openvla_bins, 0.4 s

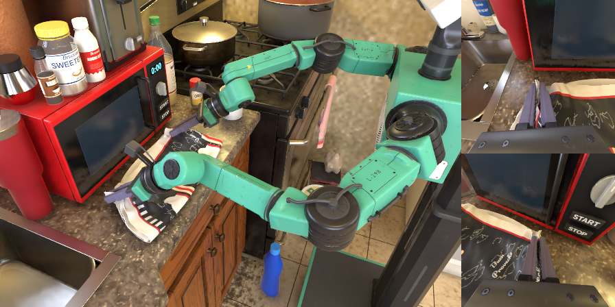R -167 -66 993, -85 43 31, -3 -63 78, 5. L -278 100 788, -80 31 52, 26 -60 76, 6. Camera 622, 0 -78 -62

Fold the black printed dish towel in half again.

128 127 126 128 128 128 0 129 127 127 128 128 129 13
